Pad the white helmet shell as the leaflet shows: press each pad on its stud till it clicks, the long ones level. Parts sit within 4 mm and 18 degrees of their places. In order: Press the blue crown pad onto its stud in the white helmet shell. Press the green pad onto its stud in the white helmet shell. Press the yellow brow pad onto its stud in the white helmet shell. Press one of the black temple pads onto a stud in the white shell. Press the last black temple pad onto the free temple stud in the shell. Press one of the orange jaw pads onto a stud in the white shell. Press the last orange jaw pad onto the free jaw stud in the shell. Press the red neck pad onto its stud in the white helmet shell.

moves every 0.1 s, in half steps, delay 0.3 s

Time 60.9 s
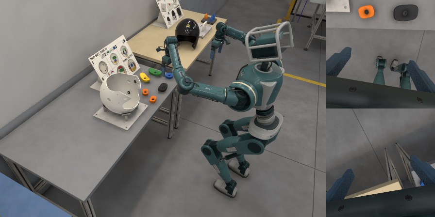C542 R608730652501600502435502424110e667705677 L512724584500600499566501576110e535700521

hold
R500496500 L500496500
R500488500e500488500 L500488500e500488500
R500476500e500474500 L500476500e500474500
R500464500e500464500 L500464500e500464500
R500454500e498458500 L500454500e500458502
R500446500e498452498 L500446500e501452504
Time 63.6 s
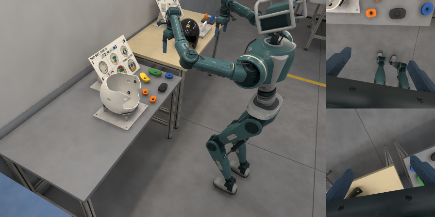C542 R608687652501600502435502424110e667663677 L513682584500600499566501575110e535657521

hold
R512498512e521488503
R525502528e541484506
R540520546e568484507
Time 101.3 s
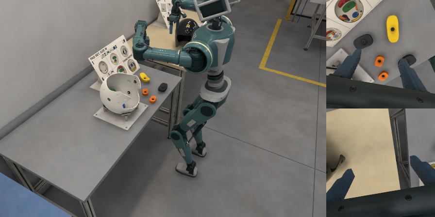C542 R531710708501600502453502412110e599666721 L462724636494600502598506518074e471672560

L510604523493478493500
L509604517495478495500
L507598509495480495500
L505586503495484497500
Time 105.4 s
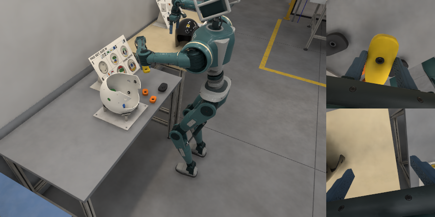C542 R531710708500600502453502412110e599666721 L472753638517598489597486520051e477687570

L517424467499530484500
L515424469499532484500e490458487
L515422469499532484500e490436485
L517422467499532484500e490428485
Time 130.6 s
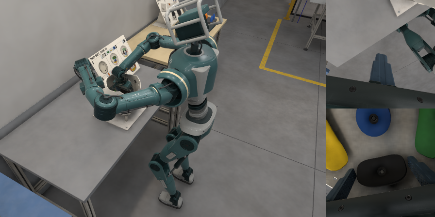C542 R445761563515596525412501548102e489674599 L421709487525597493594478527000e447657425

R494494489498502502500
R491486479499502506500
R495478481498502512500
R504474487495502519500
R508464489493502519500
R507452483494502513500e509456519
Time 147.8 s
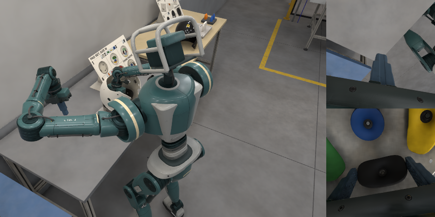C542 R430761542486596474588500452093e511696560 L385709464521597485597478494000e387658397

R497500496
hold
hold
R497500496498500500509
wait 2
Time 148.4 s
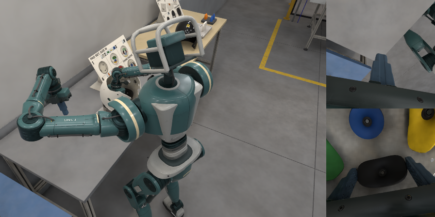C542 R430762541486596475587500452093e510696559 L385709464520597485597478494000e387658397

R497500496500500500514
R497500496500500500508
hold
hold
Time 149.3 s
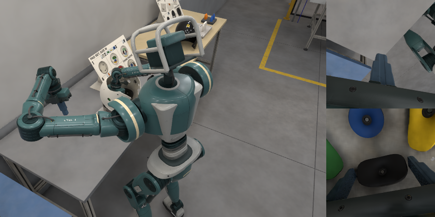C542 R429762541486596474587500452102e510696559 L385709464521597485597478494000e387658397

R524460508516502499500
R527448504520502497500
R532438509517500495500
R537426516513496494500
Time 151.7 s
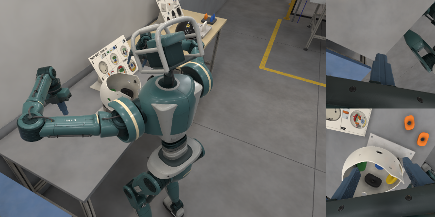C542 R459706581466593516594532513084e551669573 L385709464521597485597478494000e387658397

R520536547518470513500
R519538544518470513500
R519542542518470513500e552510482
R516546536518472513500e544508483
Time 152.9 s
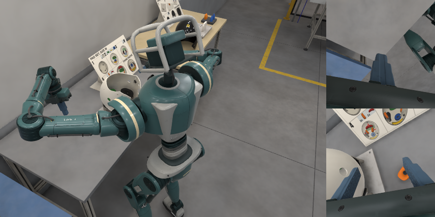C542 R467731602431570516552533579084e579679565 L385709464521597485597478494000e387657397

R501560508520470513500
R499560504520470513500
R500558502520470513500
R500560502520468513500
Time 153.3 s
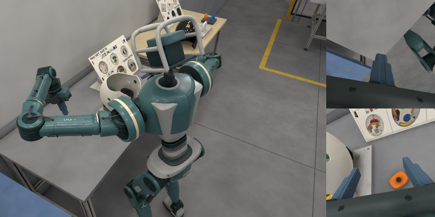C542 R468741602423563509533528590084e579685563 L385709464521597485597478494000e387657397

R500562502520468513500
R500560498518470513500
R500558498518474511500
R500554498513482508500
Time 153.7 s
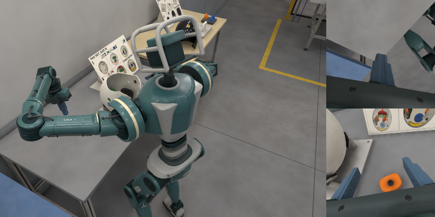C542 R468755602416554498507515599084e575698561 L385709464521597485597478494000e387657397

R500548500507490505500
R500530500
hold
hold
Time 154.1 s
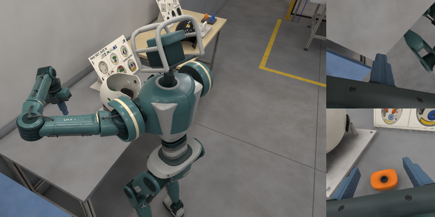C542 R469767600413548489490504599084e567710557 L385709464521597485597478494000e387657397

hold
hold
hold
R500498502
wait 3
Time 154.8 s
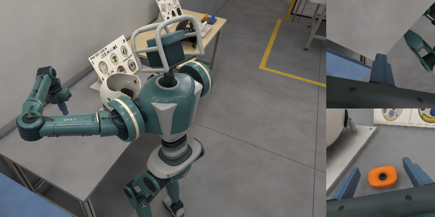C542 R469769600413547489489504599084e565713556 L385709464521597485597478494000e387657397

R500514498
R499526496500502500500
R499532494
R502528498
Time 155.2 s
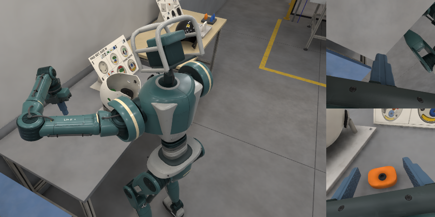C542 R469769601413547489489504599084e565713556 L385709464521597485597478494000e387657397

R502518498
hold
R500502500
R500500500500500500460
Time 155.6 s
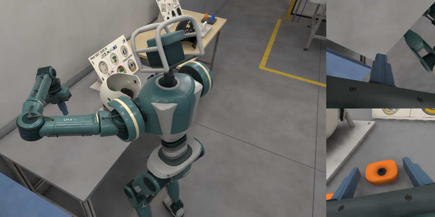C542 R469775600413547489490504599084e562716555 L385709464521597485597478494000e387657397

R500500500500500500460
R500500500500500500460
R500500500500500500460
R500500500500500500460
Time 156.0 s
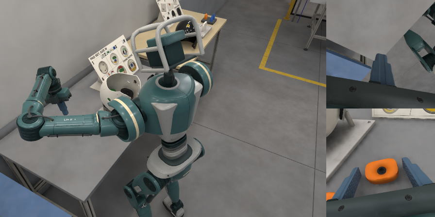C542 R469776600413547489490504599077e562716555 L385709464521597485597478494000e387657397

R500500500500500500490
R500500500500500500490
R500500500500500500490
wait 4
R500468500501498496500
R500436498505496491500
R502418500509494480500
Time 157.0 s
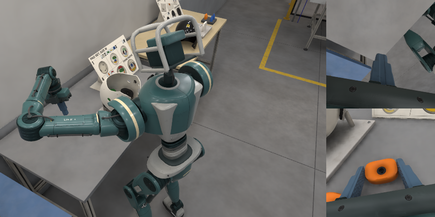C542 R469776600413547489490504599061e562716555 L385709464521597485597478494000e387657397

R504420497512490474500
R502420498513488470500
R501420494515488469500
R501420492515488469500
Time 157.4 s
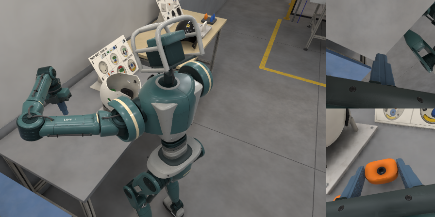C542 R469765599417554489488501599061e568708559 L385709464521597485597478494000e387657397

R499422492513488468500
R496424488513488468500
R492422485515488467500e479452520
R491422483515488469500
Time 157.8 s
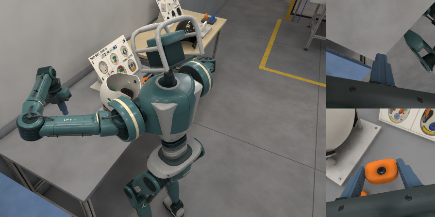C542 R469752598430570490480494598061e572692564 L385709464521597485597478494000e387657397

R493424481515488469500
R490430475515488467500
R485430470515490467500
R480434463515490467500
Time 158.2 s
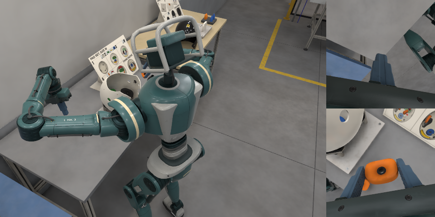C542 R468734594451587493468490594061e568682569 L385709464521597485597478494000e387658397

R477440455515488469500
R474444451515488469500
R471448448513488468500
R469452444513488468500
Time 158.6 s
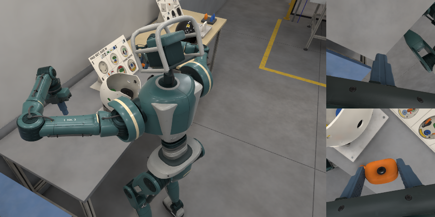C542 R466721588473596501459488590061e558675572 L385709464520597485597478494000e387658397

R465460443515488467500e408458492
R462470439515488469500e406446485
R459478436515488469500e405438475
R459488436515488469500e403438465
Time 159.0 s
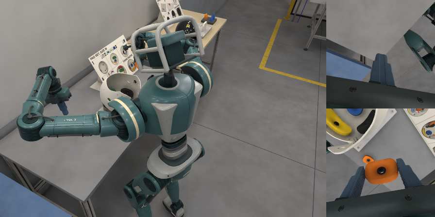C542 R461711577496599510448489585061e541668573 L385709464520597485597478494000e387658397

R457496436513488470500e404442455
R460504438513490470500e402450445
R462510441514490471500e407458438
R470518454511492478500e426472445
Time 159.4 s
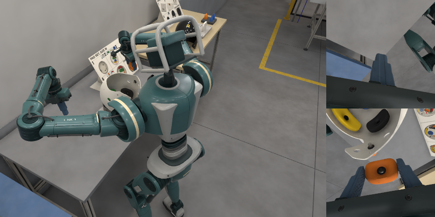C542 R453707564517596522438493579061e521656568 L385709464521597485597478494000e387657397

R479522471508494487500e451484459
R490516487503496493500e474492478
Re491498493
hold
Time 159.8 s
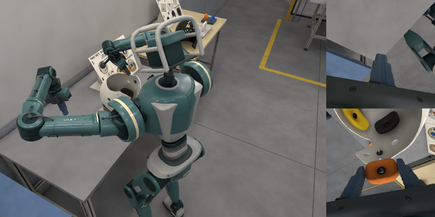C542 R447710552535588533432499574061e502647556 L385709464521597485597478494000e387657397

hold
hold
hold
R505518503e502498500
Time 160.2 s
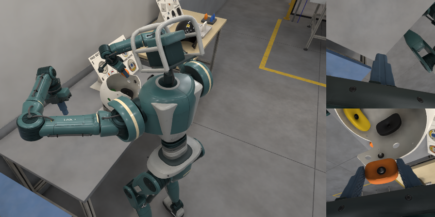C542 R445712551537586534431500573061e499646553 L385709464521597485597478494000e387657397

R509540509500502500500e504498501
R516554514e505508507
R519562515
R518562513
R516556512
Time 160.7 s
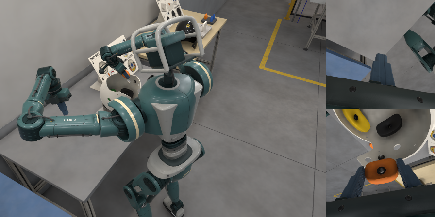C542 R446716551537586534432500573061e499646553 L385709464521597485597478494000e387658397

R513546508
R512540510
R510534511
R508528511
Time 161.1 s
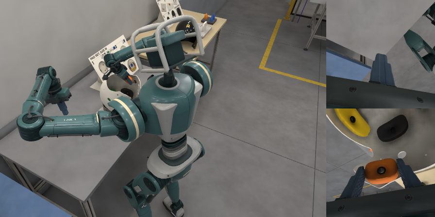C542 R450729554537586534432500573061e500651556 L385709464521597485597478494000e387657397

R505516507
hold
hold
hold
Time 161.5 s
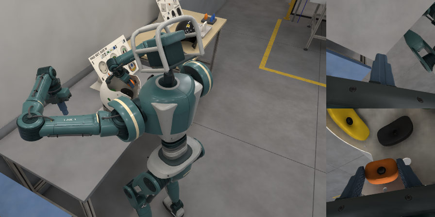C542 R452736556537586534432500573061e501655558 L385709464521597485597478494000e387657397

R500498502498500500500
R505498503
R507498507498500502500
R509498509
R507498509
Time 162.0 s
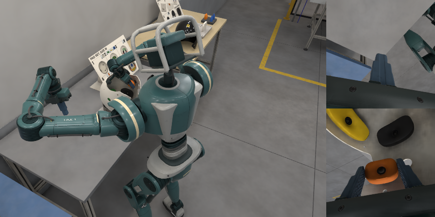C542 R453737557537587534432501573061e501655558 L385709464521597485597478494000e387657397

R507500507
R507500507
R509500509
R507500509
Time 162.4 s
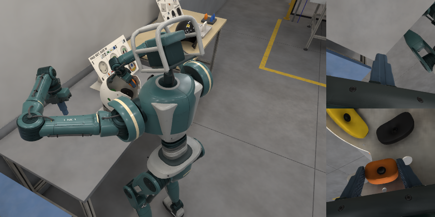C542 R454736558536587533432500573061e504655559 L385709464521597485597478494000e387657397

R507500507
R505498505
hold
R500500500500500500500
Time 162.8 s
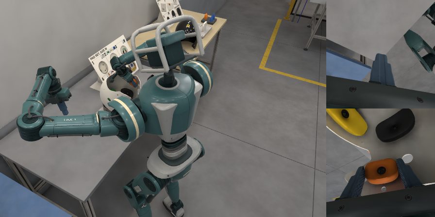C542 R456736560536587533432500573061e505655560 L385709464521597485597478494000e387657397

hold
hold
hold
hold
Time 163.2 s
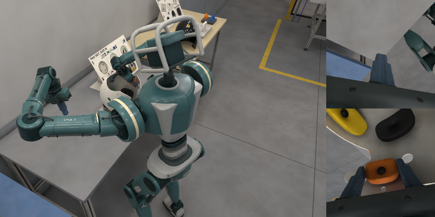C542 R456737560536587533432501573061e506655561 L385709464521597485597478494000e387657397

hold
R502498502500500500509
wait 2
R500498502502500498515
R500498502502500498508
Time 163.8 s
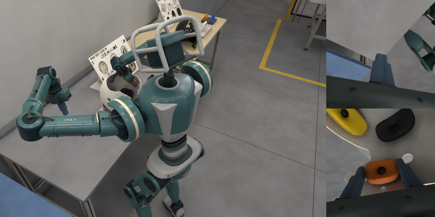C542 R456737560536587533432501573061e506655561 L385709464521597485597478494000e387657397

hold
R500502498500500500497
hold
R500500500500500500497
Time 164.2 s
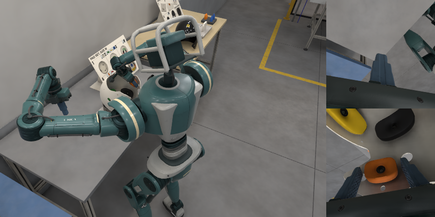C542 R456736560536587533432501573071e505654560 L385709464521597485597478494000e387657397

hold
hold
hold
R490500489
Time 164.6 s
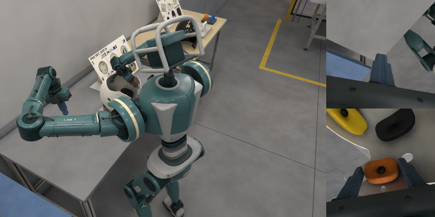C542 R456736560536587533432501573069e505655560 L385709464521597485597478494000e387657397

R478498479
R474486474
R476470475
R479452481
R481440485
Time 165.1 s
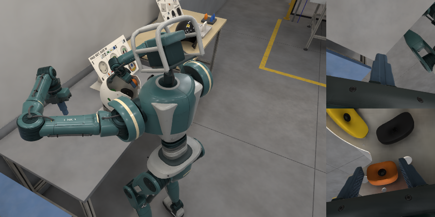C542 R453736557537587533432501573069e503655559 L385709464521597485597478494000e387657397

R479428485
R477426483
R479432485
R487444492
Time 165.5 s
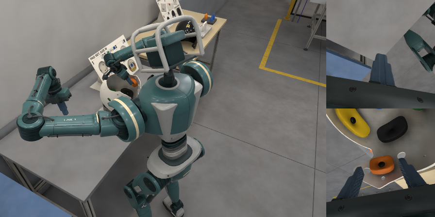C542 R449725553536587533432501573069e500651556 L385709464521597485597478494000e387657397

R495468497
hold
hold
hold
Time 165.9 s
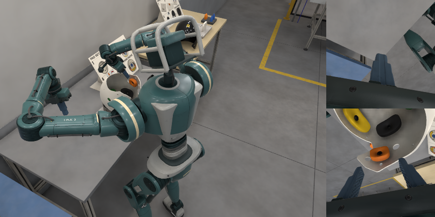C542 R445713551536587533432501573069e499645553 L385709464521597485597478494000e387657397

hold
hold
R500502498
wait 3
B499502500
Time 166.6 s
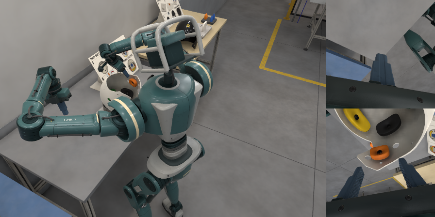C542 R445712551536587533432501573069e499644552 L385709464521597485597478494000e387657397

B497507500
B494515500
B491522500
B489528500
B488532500
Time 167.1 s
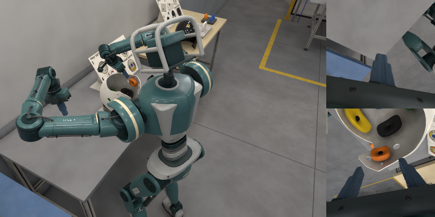C542 R444712549536587533432501573069e498644551 L384709463520597485597478494000e387657396

B487534500
B487532500
B488529500
B490524499
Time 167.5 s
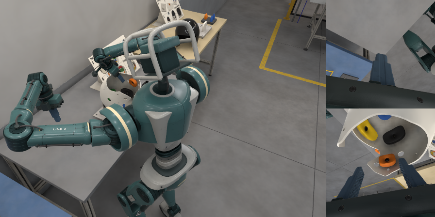C542 R439712537536587533432501573069e493644541 L378709451520597485597478494000e382657385

B493517499
B496510500
hold
hold
